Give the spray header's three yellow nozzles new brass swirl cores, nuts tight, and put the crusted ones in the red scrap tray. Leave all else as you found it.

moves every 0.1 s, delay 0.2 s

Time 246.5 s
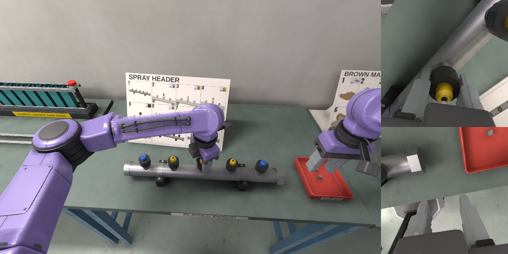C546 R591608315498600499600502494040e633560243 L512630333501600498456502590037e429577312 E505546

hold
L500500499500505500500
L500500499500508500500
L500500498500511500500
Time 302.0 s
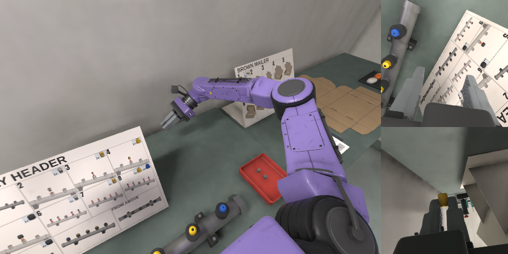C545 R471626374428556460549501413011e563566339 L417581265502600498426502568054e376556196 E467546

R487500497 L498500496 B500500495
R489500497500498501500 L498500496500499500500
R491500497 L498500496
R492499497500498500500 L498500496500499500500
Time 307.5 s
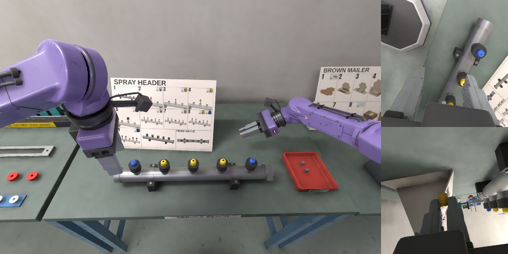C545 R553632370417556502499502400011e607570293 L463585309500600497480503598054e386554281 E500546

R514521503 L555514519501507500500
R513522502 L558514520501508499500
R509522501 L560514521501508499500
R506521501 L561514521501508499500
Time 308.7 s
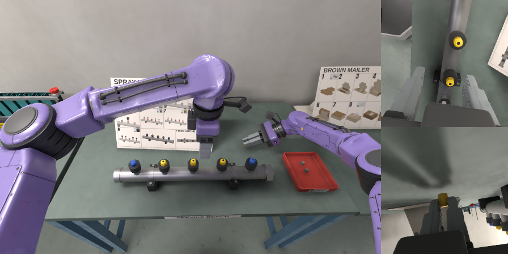C545 R559648371417556502499502400011e602581296 L516598328499600497504503600054e435561307 E500546

R500503500 L534531511501506499500
R499502500 L522536508501506499500e522529501
L512537505501505499500
L506535503501505499500
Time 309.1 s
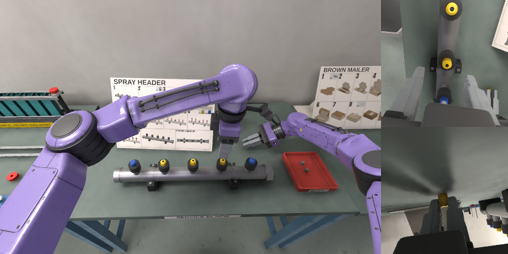C545 R559650371417556502499502400011e601582296 L528607332499600497511503599054e448568307 E500546

L502529502
L501522501500503500500
L500514501500502500500
hold
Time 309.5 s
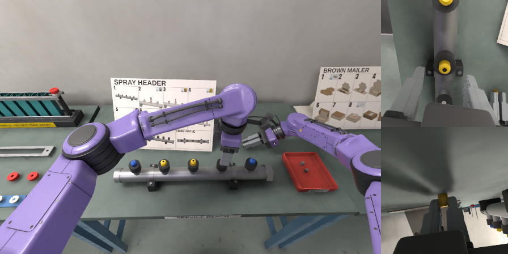C545 R559650371417556502499502400011e601582296 L530617332499600498515502599054e449575307 E500546

hold
hold
hold
L500505500
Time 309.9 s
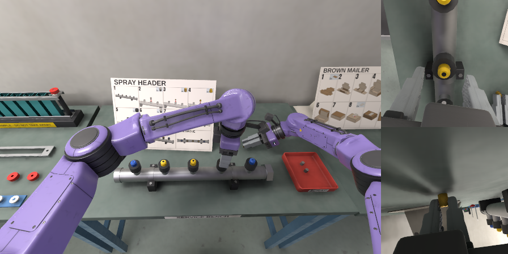C545 R559650372417556502499502400011e601582296 L529619332499600498516502599054e449576307 E500546

L500510500500500499500
L500517500
R500502499500500500515 L500521501e498516499
R500502499500500500503 L500524500
R500501500500500500495 L500524500
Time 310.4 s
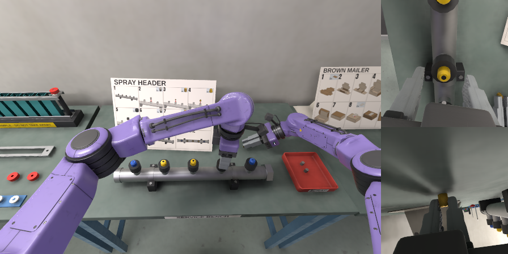C545 R559650371417556502499502400025e601582296 L530623332500600498517502599054e448579307 E500546

L500521499
R500499500500500500515 L500516500
L500511500
hold
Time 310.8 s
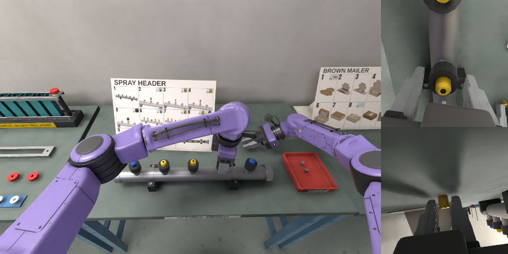C545 R559651371417556502499502400034e601583296 L530630332500600498516502599054e448584307 E500546

R500500500
hold
L500501500
hold
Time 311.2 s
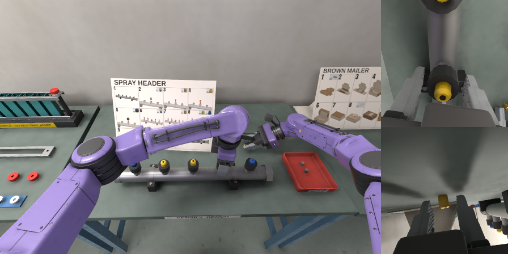C545 R559651371417556502499502400034e601583296 L530632332500600498516502599054e448584307 E500546

hold
hold
R501496500 L499500499500500500496
R504491500 L499499499500500500486
R507484500
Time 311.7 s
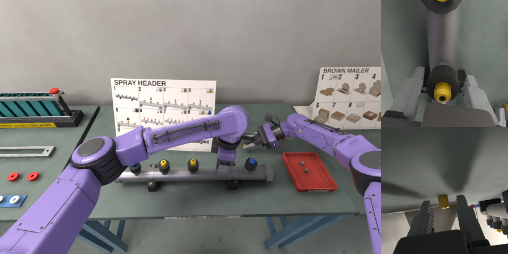C545 R559651371417556502499502400034e601583296 L530632333500600498516502599050e448585307 E500546

R510478499 L500499499500500500460
R514471499 L500500499
R517467499
R516470499502498499500
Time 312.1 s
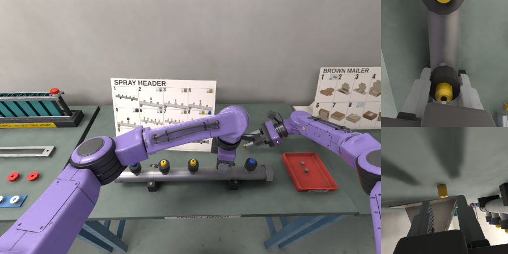C545 R562645371417556502499502400034e604579295 L530632332500600498517502599037e448584307 E500546

R514477498505496496504e511487492
R513481496509492493500
R514481494512490490500
R516479493514488489497
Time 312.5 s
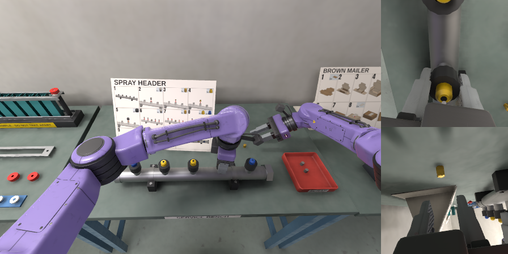C545 R567636371420560502504508400038e607574293 L529631332500600497517502599037e448584307 E500546

R517478493515486488500
R517478493515485487500
R517478493515485487500
R517479491514485487500
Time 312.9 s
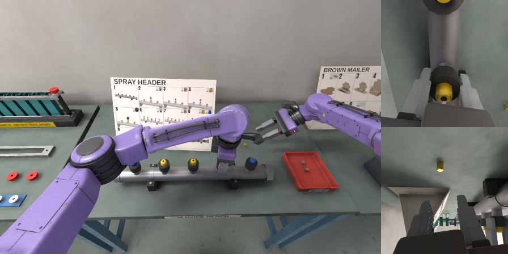C545 R572629368428570501520522404035e611567289 L530631332500600497517502599037e448584307 E500546

R517479489513484487500
R517480487513483487505
R516482485512483487500
R516484482512483487497
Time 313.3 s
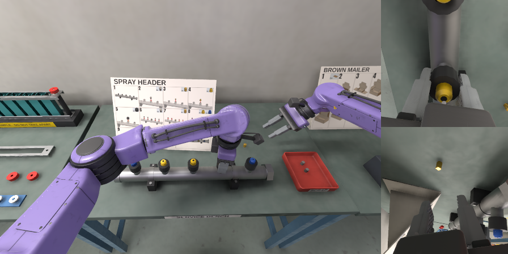C545 R578623365438579501539531413040e614560284 L530631332500600497517502599037e448584307 E500546

R515485480511482487500
R515487478510482487500
R515488477509481487500e514493478
R515489476509481487500
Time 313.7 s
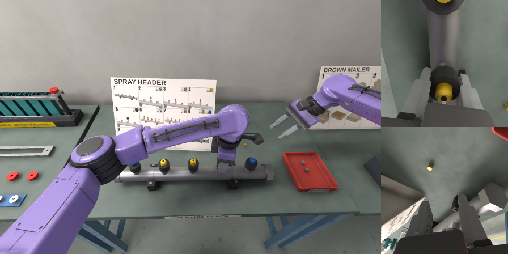C545 R582619360448585501556535425037e618556278 L530631332500600497517502599037e448584307 E500546

R515490476508481487500
R514490476508481487504
R514490476507481487500
R514490476506480487497
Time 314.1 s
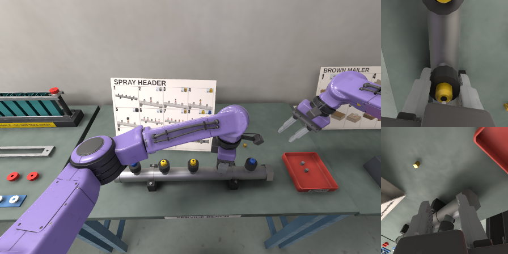C545 R586616352460592500574532441041e622555271 L529631332500600497517502599037e448584307 E500546

R514490475505480487500
R514490475505479487500
R514490475504480487500
R514490475504479487500
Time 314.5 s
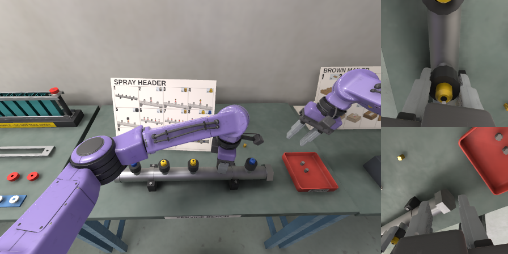C545 R591613345474596500589524461038e626554264 L530631332500600497517503599037e448584307 E500546

R514490475503479487500
R514491475502479488505
R514491476501480488500
R512492479500483489497
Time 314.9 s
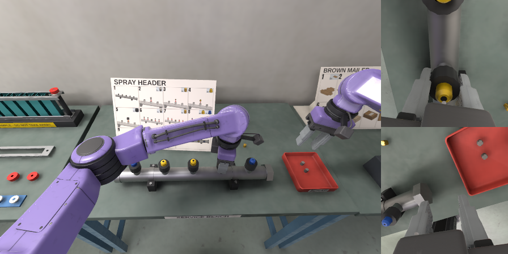C545 R595610337487599500598513483043e629556258 L530631332500600497517503599037e448584307 E500546

R510493483500486491500
R506495489499491494500
hold
hold
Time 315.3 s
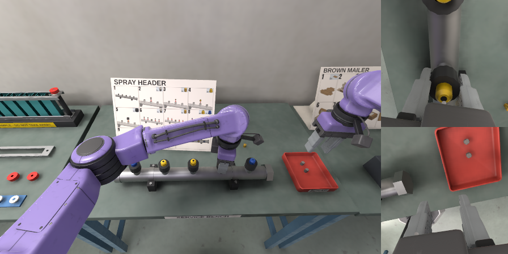C545 R599607331498600499600502500040e630558254 L529631332500600497517503599037e448584307 E500546

hold
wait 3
L500500500501496500500
L500500500501493500500
L500500500500487500500
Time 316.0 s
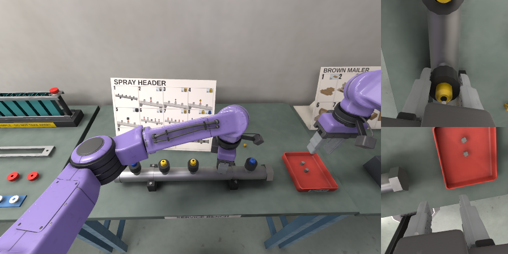C545 R599607331498600498600502501040e630557254 L529631332500600497516503599037e448584307 E500546

L500500500500482500500e499497500
Re501505500 L500500500501474500500
L500500500501468500500
L500500500500459500500
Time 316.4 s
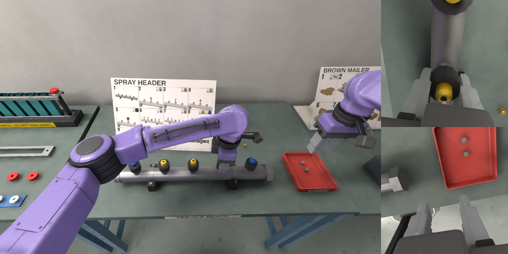C545 R599607331499600498600501501040e630558254 L529631333501600497500503600037e448583307 E500546

L500500500500452500500e498486501
L500500500500446500500
L500500500500443501500e501485501
Re500502499 L500500500500442501500
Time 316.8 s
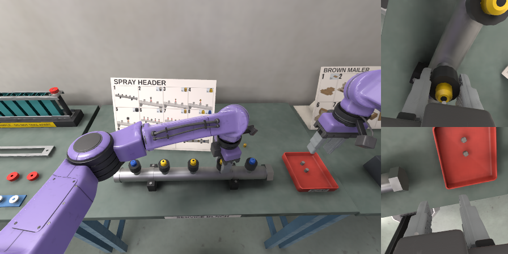C545 R599607331499600498600501501040e631559254 L529631333502600498454503589036e448579307 E500546

L500500500500442501500
L500500500500442501500e502483500
Re501499499 L500500500500442501500
L500500500500442501500
